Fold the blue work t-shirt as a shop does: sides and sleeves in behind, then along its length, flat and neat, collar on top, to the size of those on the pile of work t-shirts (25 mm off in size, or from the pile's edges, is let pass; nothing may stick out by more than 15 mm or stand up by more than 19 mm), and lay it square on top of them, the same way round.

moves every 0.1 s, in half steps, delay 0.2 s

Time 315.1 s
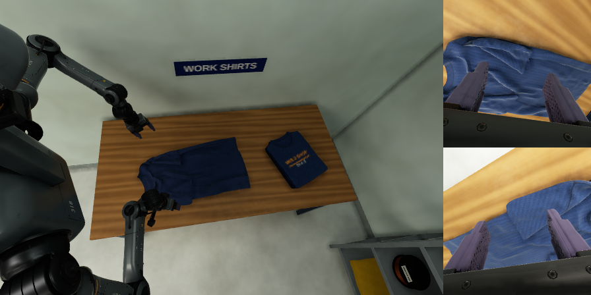C563 R464761300519598506404518521076e448709216 L423750395526596504581476553072e345647423

R518492506507532501500 L513494499493470499500
R518492506504532500500e514496507 L515494500493470499500
R519492505504532500500e510498504 L515494500491470499500
R519492503505532502500 L513494499491470499500
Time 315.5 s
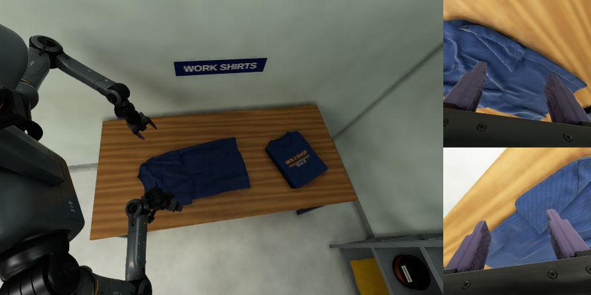C563 R468760301520598506412515544074e450708218 L426748395526596504567479571076e348648423

R518492506507532501506 L513496499493470499500
R518490508507532501500 L514496498493470499500
R518492508505532502503e506500508 L514496497491470499500
R518492508505532502500e506500508 L514494498491470499500
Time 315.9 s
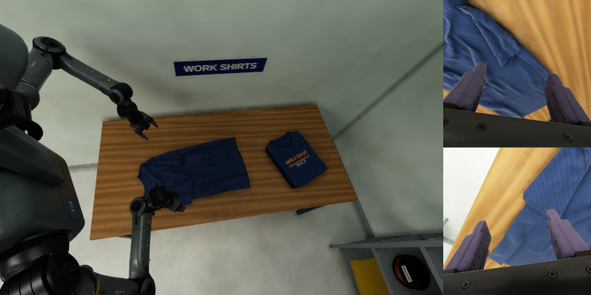C563 R472758302520598506425512565074e452708220 L429747395526596504548483586076e350649423

R518492508507530501500e506498508 L514494498493470499504
R519490509506530500500e508498510 L513496499493470499500
R518490508505532502500e508498510 L513498499491470499500
R518490508505532502500e509498511 L514496498491470499500
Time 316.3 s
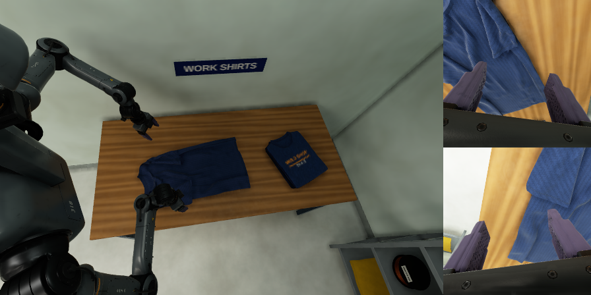C563 R476756304521598505443508582077e454708222 L432746395526596504527489596076e352650423

R519492509507532501500 L514496498493470499505
R519492509507532501500 L512496497493472499500
R518490508505532502505e506498510 L512498497491472499500
R519490509504532500500 L514498498491470499500
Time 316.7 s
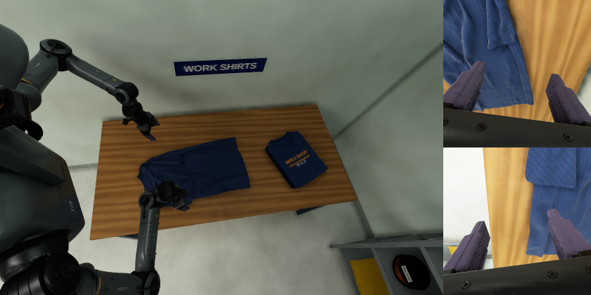C563 R480754306520598505465503594077e455708225 L435745394526597504504495600081e355651423

R519492509504530500500 L514498498493472499500
R511494506504518500500 L508498499496482500503
R503498501503504501497
R499500498500500500500 L499500498500500500495
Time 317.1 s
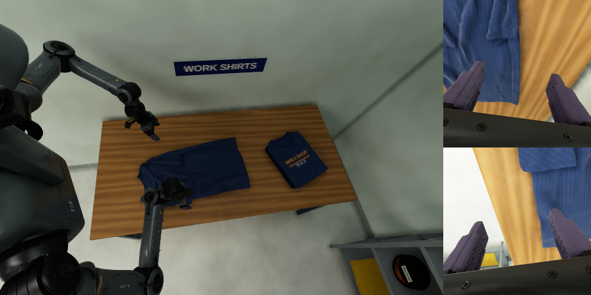C563 R484752308520598504485500599082e457707227 L438745394526597504485500599084e357652423

hold
hold
L500500500500500500505
hold
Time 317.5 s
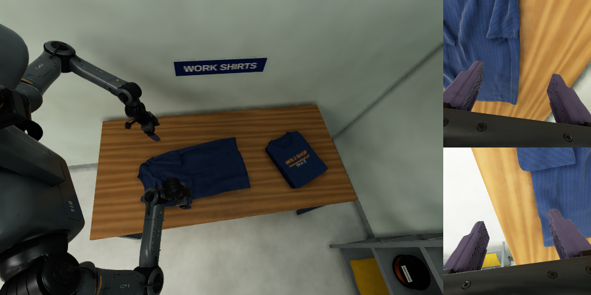C563 R484752307520598504485500599079e457707227 L438745394526597504485500599079e357652423

hold
R499510503501500502503 L503512501499500503500
R497522503500500504496 L505524502500498504496
R494530502 L508532503500496504500
R497530503499500503494 L510538503498496505497e528514495
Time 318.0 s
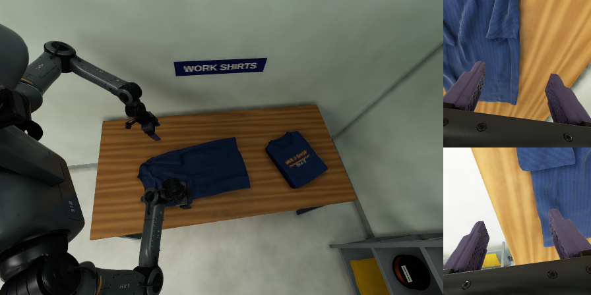C563 R483754308519598504485499599079e454709228 L438747394524597504484500599075e359654422

R497534503498502505500 L512542504499494507500
R497536503500502506488 L515542505499494507497
R495540504500500506500 L512548504499494507500
R493544503498500505497 L510550503499494507497
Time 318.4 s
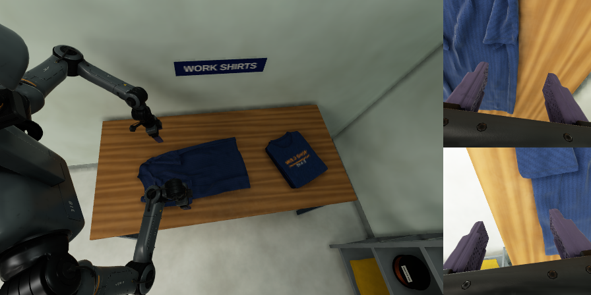C563 R483761309516599503486500599070e445712232 L441755395520598504480500598069e366658421

R496544506498502505500 L512552504499494507500
R496544506500502504496 L515552505499494507497
R495544504500500506500 L515552505499494507500
R494544502499500507497 L514552503497492508497
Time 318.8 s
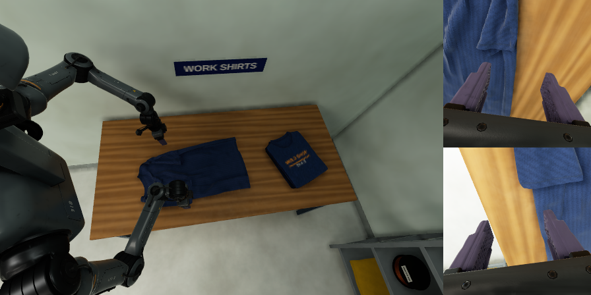C563 R482771310511599502487500599063e432714240 L444767396514599503476501597063e373664417

R495542504498502505500 L516550502497492508500e543522478
R496542506500502504500 L514548503499494507497
R495542504500502504500 L512548504499494507500
R494538502498500505495 L510546504499494507500
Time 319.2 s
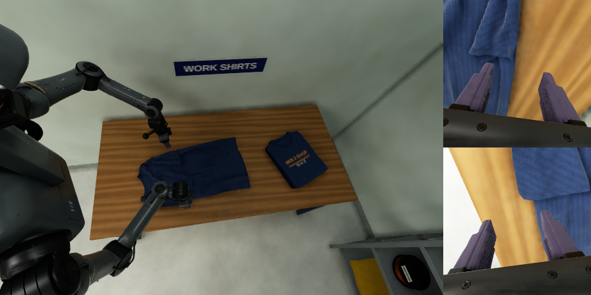C563 R481780311506600501487500599060e423713248 L447778396508600501471501596057e382669412

R497534503500500504500 L512540504499496507500
R498530505500502504500e493498514 L512534504500496506500
R497518503e503502492 L507522501
Re508506477 L502508499500500500503
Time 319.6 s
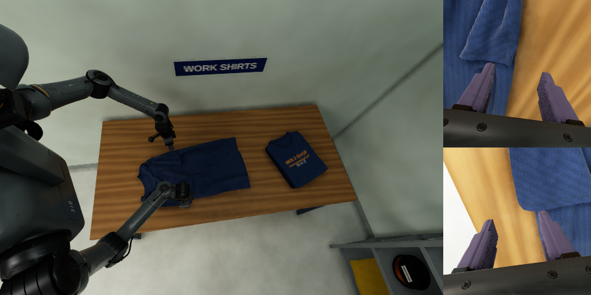C563 R479789311502600500488500599055e420713253 L450788397502600500467501594057e390675406

Re506506474
R498500501503500501503e505504476 L498500501500500500496
R498508501501500502500e502500488 L503510501501498502500
R498518501e501500502 L505520502499496503500
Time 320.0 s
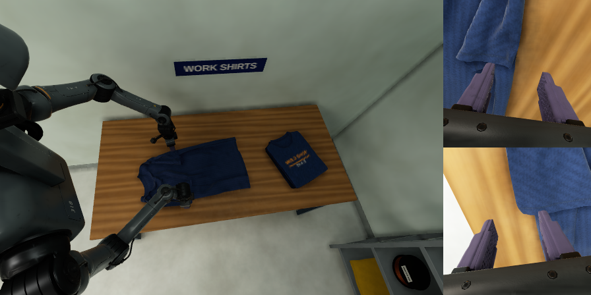C563 R479790312501600500488500599055e422714248 L450790397502600500466500594060e390675406

R499514503501500502500e500500504 L504516500499498503500
R499504503501500502503e499500503
R502500499500500500496
hold
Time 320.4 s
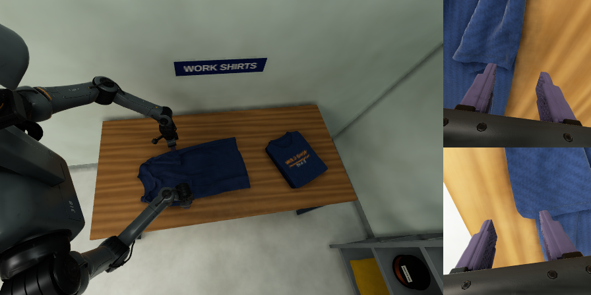C563 R479793312500600500488500599058e422714249 L451793398500600500465500594053e393677403

hold
hold
R500506500 L500506500
R500516500500500500497 L502514499
R500522500500500500507 L500518496
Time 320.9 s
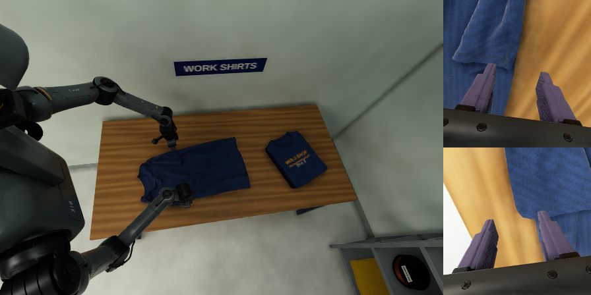C563 R479793312500600500488500599054e422714249 L451793398500600500465500594053e393677403

R501524497 L501520497
R502526499 L501522497
R500528500500498500495 L501524497500500500503
R499530498 L500524496
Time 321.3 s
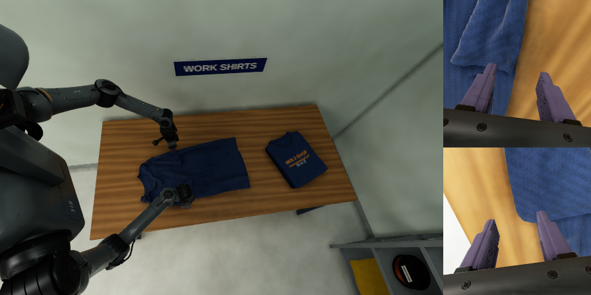C563 R479798312500600500488500599051e422713251 L451797397500600500465500594053e395679400

R501530497500498500493 L500524496
R500530500 L503524497
R502528499 L504524498500498500497
R502526499 L501522497
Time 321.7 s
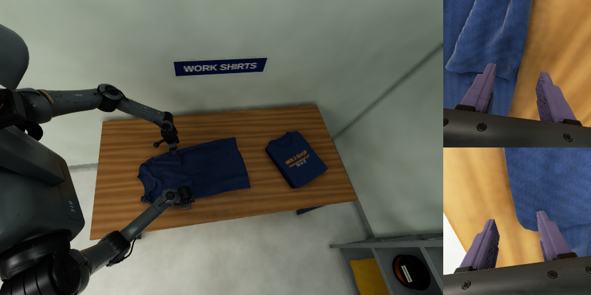C563 R479805311500600500487500599045e423713254 L451802396500600500465500594056e397682396

R501526497500500500497 L498522496
R500522500 L501518497
R500516500 L502514499
R500510500
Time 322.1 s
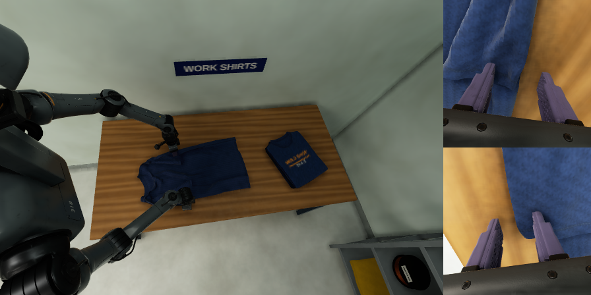C563 R479811311500600500487500599041e425712257 L451807396499600500464500593051e400685392

hold
hold
R499504498500500500500
hold
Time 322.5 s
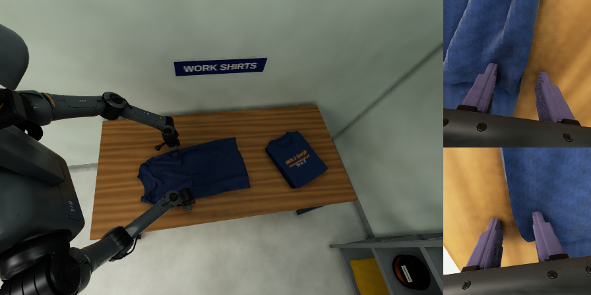C563 R480812311500600500487500599041e425712257 L452808396500600500464500593051e400686391

hold
R499502498500500500494 L500500500500500500492
hold
hold
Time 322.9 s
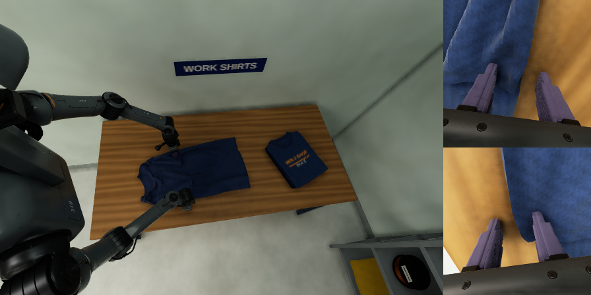C563 R480812311499600501487499599041e425712257 L452808396500600500464500593051e400686391

R500502500497500499504
hold
hold
R499504498500500500500
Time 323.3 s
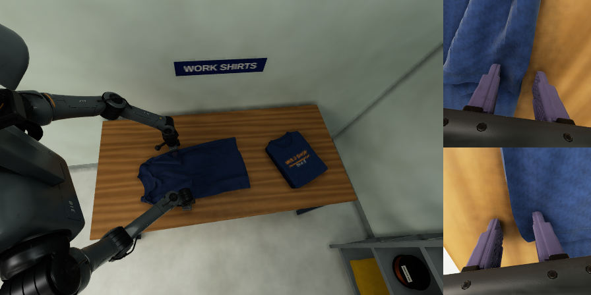C563 R480812311500600500487500599041e425712257 L452809396500600500464500593043e400686391

hold
hold
hold
R499502498498500501494 L499500498500500500493
hold
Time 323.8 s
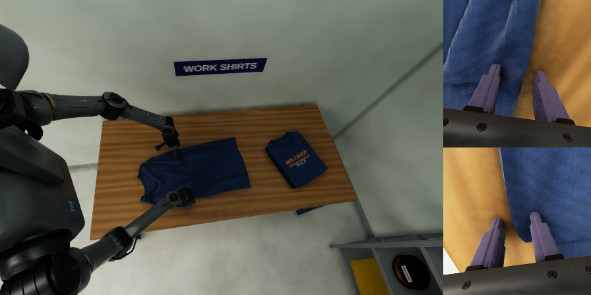C563 R480812312500600501487499599035e425712257 L452808396500600500464500593043e400686391

hold
hold
hold
hold
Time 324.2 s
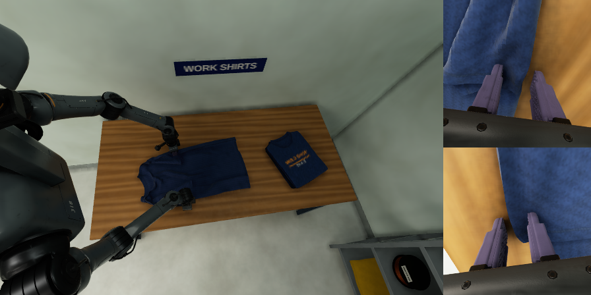C563 R480812312499600501487499599029e425712257 L452808395500600500464500593036e400686391

R498504496500500500494 L500500500500500500493
hold
hold
hold
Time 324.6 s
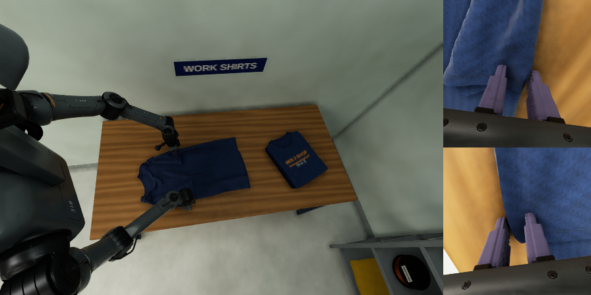C563 R480812312500600501487499599023e425712257 L452808396500600500464500593029e400686391

R498502496497500499494 L500502500500500500493
hold
hold
hold
hold
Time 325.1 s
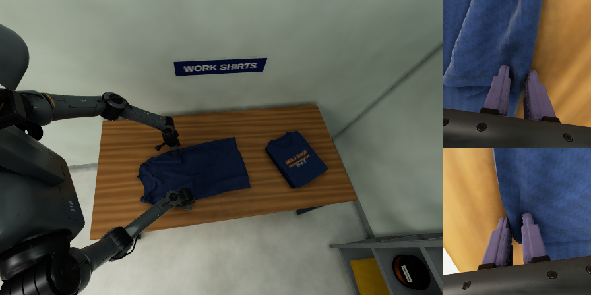C563 R480812312500600500487500599017e425712257 L452809396500600500464500593022e400686391

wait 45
R498504496500500500493 L499500498500500500490
L499500498500500500490
R498502496 L498500501500500500490
R498502496498500501504
R499502498498500501490
hold
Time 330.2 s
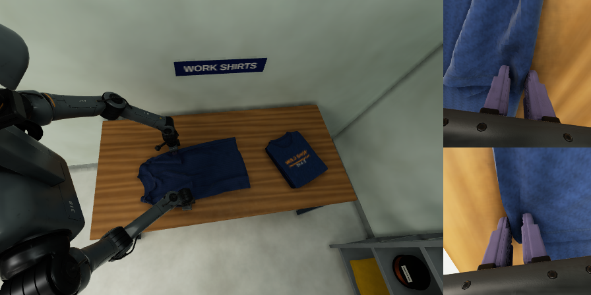C563 R480812311500600501487499599011e425712257 L452809396500600500464500593013e400686391

R499502498
R499502498500500500496 L500500500500500500496
hold
hold
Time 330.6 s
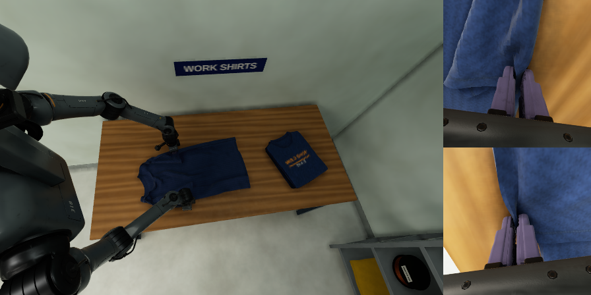C563 R480812311500600500487500599003e425712257 L452809396500600500464500593006e400686391

hold
R500502500500500500495 L500500500500500500495
hold
hold
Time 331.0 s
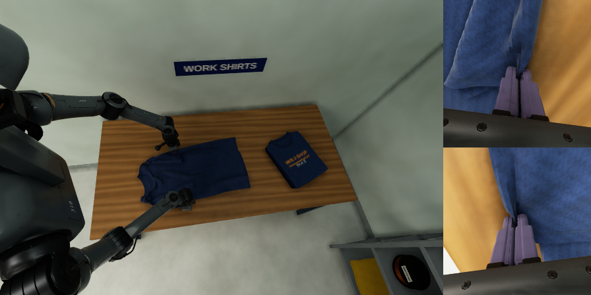C563 R480812311500600500487499599005e425712257 L452809396500600500464500593003e400686391

hold
hold
hold
hold
